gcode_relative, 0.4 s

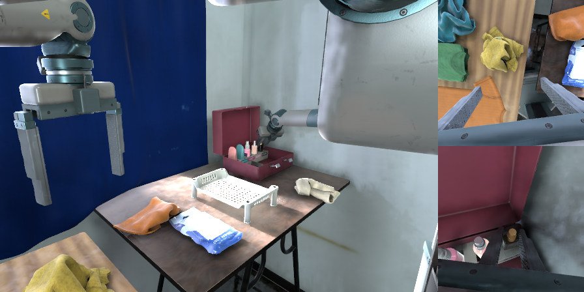R 558 -866 76, 54 -47 -70, -66 -75 0, 31. L 483 199 278, 0 0 -100, 0 -100 0, 128. Base. Camera 70 454 461, 47 -84 -27, -87 -49 1

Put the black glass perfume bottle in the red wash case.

T1 G91 G1 X0.1 Y-0.2 Z-4.2 A0.0 B0.0 C0.0 S27.8
